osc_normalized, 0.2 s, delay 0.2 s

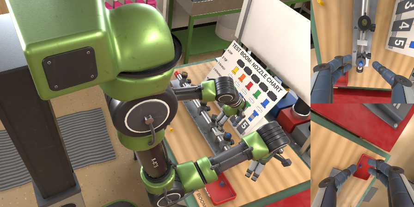R 508 -275 1047, -15 -7 -99, -90 -41 16, 25, tips 0 -21 145, 12 21 147, -12 20 146. L 577 -52 1030, 1 0 -100, 99 -14 1, 47, tips 0 32 145, 12 -32 146, -12 -32 147. Base. Camera -74 -560 1904, 35 61 -70, 88 -47 3

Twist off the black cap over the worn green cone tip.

[0.021, 0.167, 0.001, -0.006, 0.002, 0.082, 0.61, 0.000, 0.000, 0.000, 0.000, 0.000, 0.000, 0.000, 0.000, 0.000, 0.023, 0.179, -0.042, -0.006, -0.001, 0.046, 0.23, 0.000, 0.000, 0.000, 0.000, 0.000, 0.000, 0.000, 0.000, 0.000, 0.000, 0.000, 0.000]
